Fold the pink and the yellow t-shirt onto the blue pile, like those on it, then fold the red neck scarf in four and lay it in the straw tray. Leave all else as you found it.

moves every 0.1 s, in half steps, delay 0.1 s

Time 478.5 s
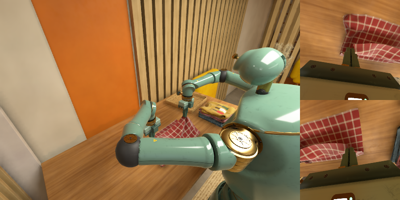C530 R550654445495600501570503571002e619593478 L492652397505600506575492566002e483586322

R475544530 L474544529
R478542528 L477540526
R480542527 L479540525
R481542526 L479542525
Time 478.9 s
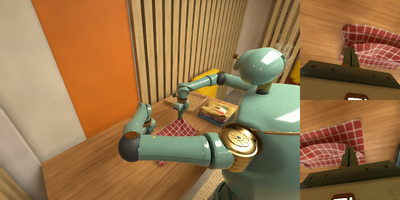C530 R544663453495600501570503571002e616598476 L486661404505600506575492566002e482590330

R482542520 L481542521
R484540519 L484542516
R486538515 L488540514
R490538510 L489536513
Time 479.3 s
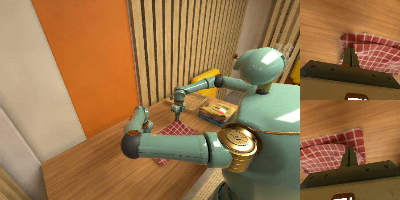C530 R540669457495600501570503571002e614601475 L482667408505600506575492566002e483593334

R491534509 L491534511
R493532510 L493534510
R496530508 L495532506e503506510
R496528505 L496528505
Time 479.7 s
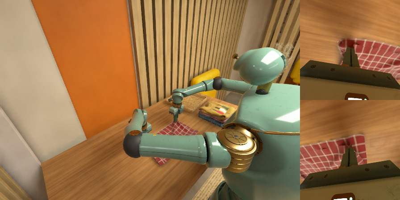C530 R538675459495600501570503571002e611604473 L480673411505600506575492566002e483597338

R498520501 L500518503
hold
hold
hold
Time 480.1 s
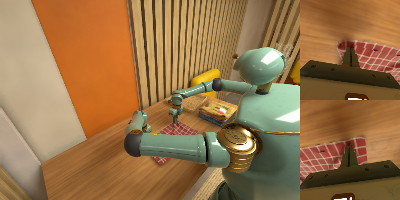C530 R537678460495600501570503571002e611606472 L479676412505600507575492566002e484598339

hold
hold
L499508498
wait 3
R498512504 L497512502
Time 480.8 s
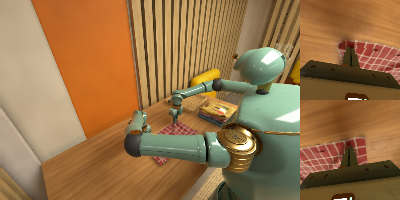C530 R537678460495600501570503571002e611606472 L479676411505600507575492566002e484598339

R493514507 L493514505
R492514506 L493516507
R493514507 L493516507
R493514507 L495514506
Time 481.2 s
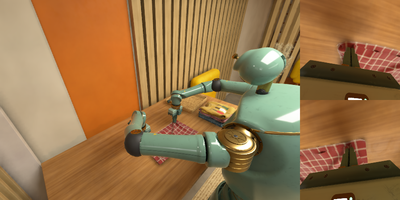C530 R536679461495600501570503571002e610606472 L477677413505600507575492566002e484598340

R495514506 L493514505
R498512504
L500510500
hold
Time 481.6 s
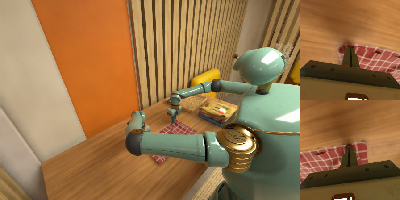C530 R535680463495600501570503571002e609607471 L476678414505600507575492566002e484599342

hold
R500510503 L497508502
R501510504 L494508502
R499510506 L494510502
R499510506 L497512502
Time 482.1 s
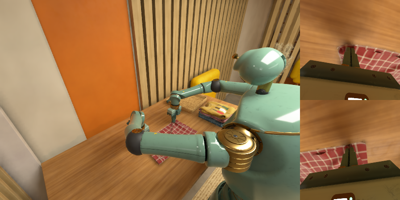C530 R535680464495600501570503571002e609607471 L475678414505600507575492566002e485599343

R500510503
hold
hold
hold
R503510500500500500514 L498506497502500499515
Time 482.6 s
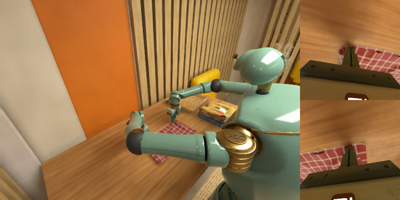C530 R535680464495600501570503571002e608607471 L475678414505600507575492566002e485599343

R505512504 L494504495
R507512507 L493504493
R510510507500500500511 L491506491500500500508
R510508507 L488506486
